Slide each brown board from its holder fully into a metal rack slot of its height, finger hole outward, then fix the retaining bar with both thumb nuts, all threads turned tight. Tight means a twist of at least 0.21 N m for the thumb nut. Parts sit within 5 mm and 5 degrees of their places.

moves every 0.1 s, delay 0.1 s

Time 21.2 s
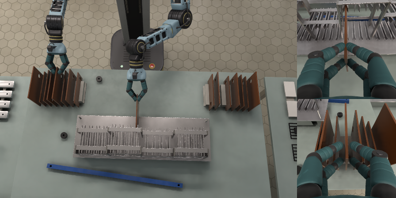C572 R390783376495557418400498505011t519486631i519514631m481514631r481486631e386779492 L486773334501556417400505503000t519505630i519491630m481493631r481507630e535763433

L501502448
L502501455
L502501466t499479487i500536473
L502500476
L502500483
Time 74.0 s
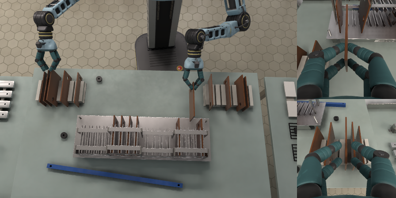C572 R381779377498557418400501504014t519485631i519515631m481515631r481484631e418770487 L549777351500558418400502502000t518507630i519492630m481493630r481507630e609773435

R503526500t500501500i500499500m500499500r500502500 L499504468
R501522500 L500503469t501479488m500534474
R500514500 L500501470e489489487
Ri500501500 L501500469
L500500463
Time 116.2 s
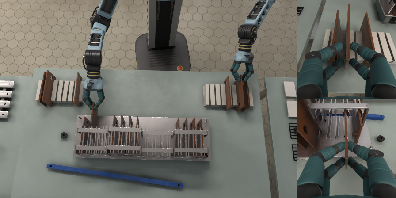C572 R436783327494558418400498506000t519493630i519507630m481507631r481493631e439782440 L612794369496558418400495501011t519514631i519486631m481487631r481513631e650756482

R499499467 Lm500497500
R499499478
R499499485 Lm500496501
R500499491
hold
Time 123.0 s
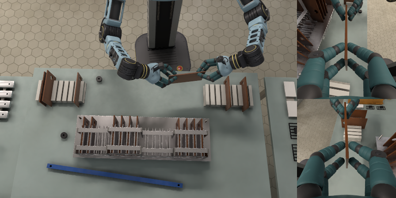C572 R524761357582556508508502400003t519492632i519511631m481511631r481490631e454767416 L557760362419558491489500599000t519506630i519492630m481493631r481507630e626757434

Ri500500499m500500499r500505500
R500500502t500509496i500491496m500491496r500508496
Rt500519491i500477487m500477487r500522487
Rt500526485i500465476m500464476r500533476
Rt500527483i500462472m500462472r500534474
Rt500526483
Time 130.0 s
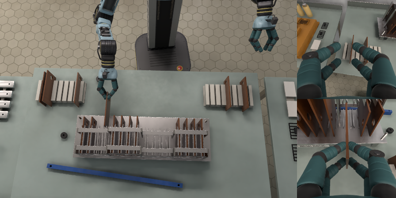C572 R452783344495558418400498505000t518494631i519508630m481508631r481494630e440788453 L623748386509557418401499489021t519518631i519482631m481481631r481519631e640772478

R496500447499499499500
R500508490502500500500 B500500500
R499504492
hold
hold
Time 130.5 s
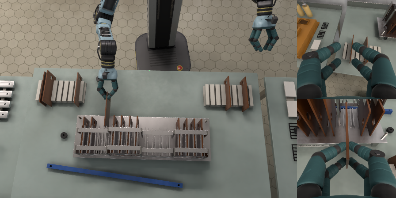C572 R452783344495559419400498505000t518495630i519509630m481508631r481494630e440788453 L623748386509557418401499489021t519518631i519482631m481481631r481519631e640772478

hold
R499503492
R499503493
R499503494
R499503495
R499503496
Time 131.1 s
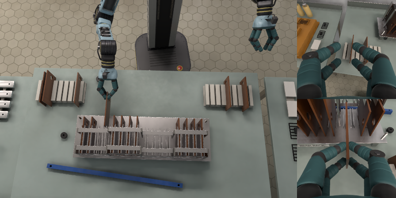C572 R452783344495558419400498505000t518495630i519509630m481508631r481494630e440788453 L623748386509557418401499489021t519518631i519482631m481481631r481519631e640772478

R499503497
R499503498
hold
R499502500
hold
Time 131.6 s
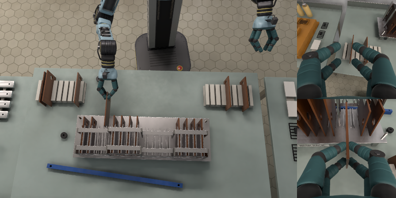C572 R452783344495558419400498505000t518495630i519509630m481508631r481494630e440788454 L623748385509557419401499489021t519518631i519482631m481481631r481519631e640772478

R500502503
R500501508
R500501513
R500500519
R501499522
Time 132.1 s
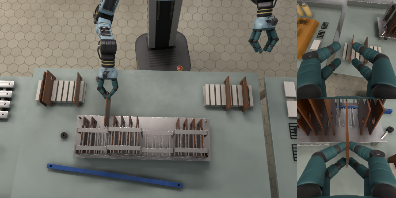C572 R452783346495558419400498505000t518495630i519509630m481508631r481494630e440789457 L623749384509558419401499489021t519518631i519482631m481481631r481519631e640772478

R501499521
R501499516
hold
hold
hold
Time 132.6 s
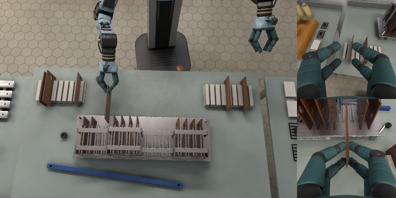C572 R452783352495558419400498505000t518495630i519509630m481508631r481494630e440789461 L623748385508557419401499489021t519518631i519482631m481481631r481519631e640772478

R499499502
hold
R499499501
R500500495501500500500
R500501488502499500500
R500502480e498495479
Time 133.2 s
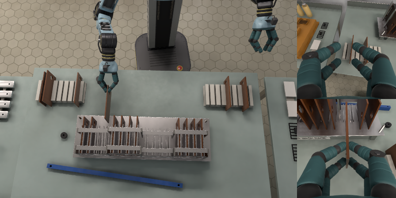C572 R452783351495559419400498505000t518495630i519509630m481508631r481494630e440789460 L623748385509557419401499489021t519518631i519482631m481481631r481519631e640772478

R499503475
R499502473
R499502472
R499502469502500500500
R499503465
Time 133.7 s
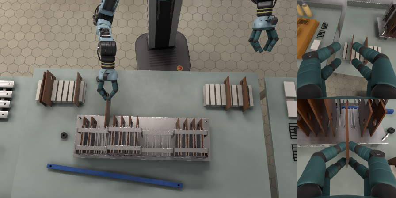C572 R452783340495560420400498504000t518495630i519509630m481508631r481494630e440787450 L623748385509557419401499489021t519518631i519482631m481481631r481519631e640772478

R498502460501499500500
R497502456501498499500
R496501454501495496500
R496501456501493494500
R497501463500493494500e501482472
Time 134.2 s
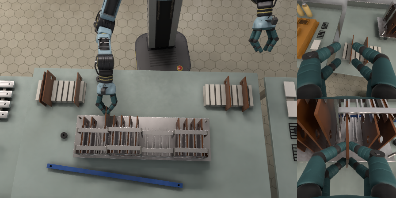C572 R451783323500560420400500500000t518495630i519509630m481508631r481494630e444782436 L623749385509557419401499489021t519518631i519482631m481481631r481519631e640772478

R499501472
R499501480
R499501485501499499500
hold
R500501495
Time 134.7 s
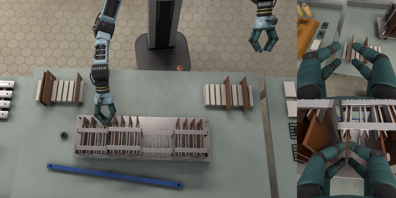C572 R451783314505560420400503496000t518495630i519509630m481508631r481494630e444777429 L623748385509557419401499489021t519518631i519482631m481481631r481519631e640772478

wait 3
Rt500520489i500471482m500471482r500528481
Rt500507497i500489495m500489495r500510495
Rt500499500i500501500m500501500r500499500
Rt500497500i500503500m500503500r500497500
Rt500496500i500505500m500505500r500496500
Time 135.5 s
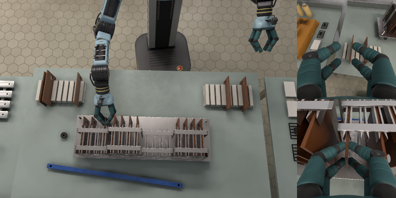C572 R451783314505560420400503496001t518493631i519510631m481510631r481492631e445777429 L623748385508557419401499489021t519518631i519482631m481481631r481519631e640772478

Rt500489500i500510500m500510500r500489500
Rt500487500
R501499501t500487500i500504500m500505500r500493500
Rt500489500m500501500
Ri500500501
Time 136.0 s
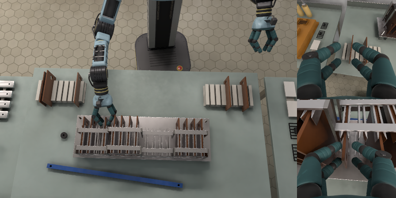C572 R450784313506560421400504496021t518481630i519519630m481519631r481482631e444777429 L622748385509557419401500489021t519518631i519482631m481481631r481519631e640772478

R504498502t500494501
R505497509499501501500t500496501
R506495520499502502500
R504492538498505503500t500498501
R498489553497506503500t500499501
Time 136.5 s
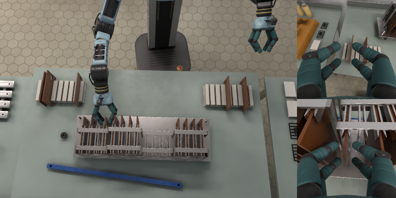C572 R451783317505560420400503497026t518477631i519519631m481519631r481481631e443780433 L623748384509558419401500489021t519518631i519482631m481481631r481519631e640772478

R481488561497506503500t500503500
R462489561t500505500
R446492558
R437495557t500503500e469498555
R430496556
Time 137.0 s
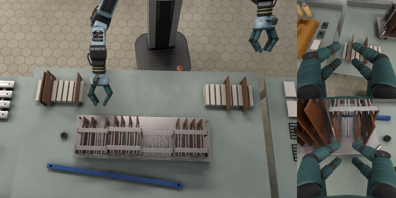C572 R439779340498557418400501503022t518481631i519519631m481519631r481481631e434785454 L623748385508557419401499489021t519518631i519482631m481481631r481519631e640772478

R426496555
R422497552
R419499549
R419503547
R421505547500501501500
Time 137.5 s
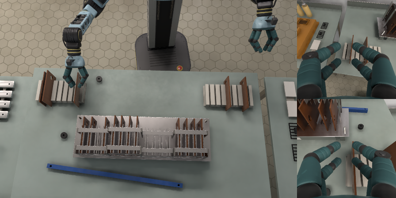C572 R409779360499557418400501502021t518482631i519519631m481519631r481481631e427782472 L623748385508557419401499489021t519518631i519482631m481481631r481519631e640772478

R424505545
R429504542
R443503533
R459502524
R476500514
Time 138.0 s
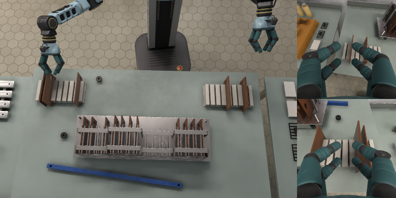C572 R380781376498557418400501502021t518482631i519519631m481519631r481481631e424779477 L622748385508557419401499489021t519518631i519482631m481481631r481519631e640772478

hold
hold
R499499502
hold
hold
R498506499500501498500t500505500i500495500m500495500r500505500
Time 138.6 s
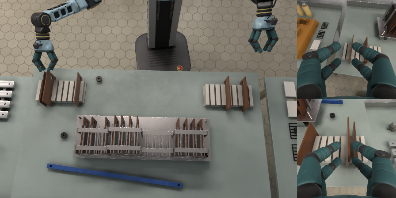C572 R376781378498557418400500503021t518482631i519519631m481519631r481481631e423779477 L623748385509557419401500489021t519518631i519482631m481481631r481519631e640772478

R496514497500502497500
R496522496500502497500t500501500i500498500m500499500r500501500
R496526496500502497500t500506498i500491497m500492497r500508497
R498525496t500501500i500499500m500499500r500501500
R499522497
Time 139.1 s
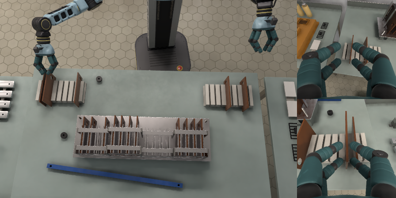C572 R374789376498558418400504505007t518488630i519511630m481512630r481488630e425780476 L622748385509557419401500489021t519518631i519482631m481481631r481519631e640772478

R500514498
Rt500499500
Rm500505502
R499502499m500506502
Rm500507503
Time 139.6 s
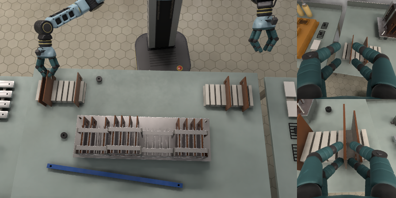C572 R375793376498558418400504506011t518486631i519513631m481510630r481486631e426781475 L623748385508557419401499489021t519518631i519482631m481481631r481519631e640772478

Rm500508503
Rt500505500i500495500m500500502r500504500 Lt500495500i500505500m500505500r500495500
Rm500498501
Rt500505500i500495500m500497501r500504500 Lt500498500i500502500m500502500r500499500
Ri500494500m500501501r500504500 Lt500494498i500508497m500509497r500492497
R501498500500499501500t500501500i500497500m500501500r500501500 Lt500499500i500501500m500501500r500499500
R503495500500499505500t500510495i500485492m500486493r500514493
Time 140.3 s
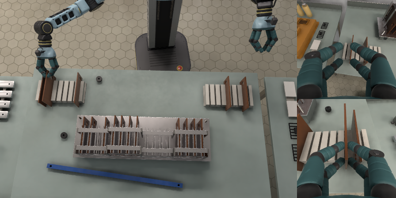C572 R374793376498558418400504506002t518490632i519509632m481509631r481490631e426781475 L623748385509557419401499489008t519512631i519488630m481488630r481513630e640772478

R503487498501500506500t500520489i500472481m500472482r500528483
R501475496501500505500t500526483i500464471m500464473r500536473e491492501 Lt500501500
R499461488t500525485i500465473m500466475r500534475 Lt500501500
R497449477t500524485
R499446469i500465473
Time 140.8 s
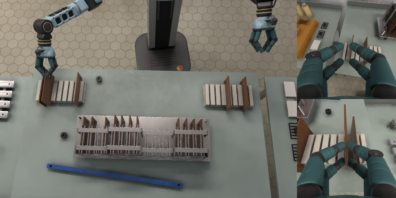C572 R375785373495558419400498505000t518493630i519507631m481506630r481492630e421777473 L623748385509557419401500489010t519514631i519487631m481486631r481514631e640772478

R506450466
R521460471
R542473480
R560485488
R573493492e510513507
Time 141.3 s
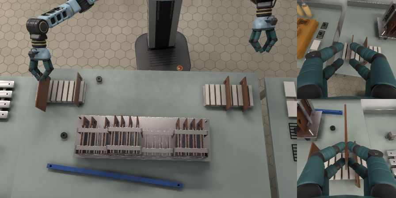C572 R382768361494559419400498505000t518493630i519507631m481506630r481492630e417772466 L622748384509558419401500489011t519514631i519487631m481486631r481514631e640772478

R580498493e511513507
R584501493
R585506494
R585512495
R581520497
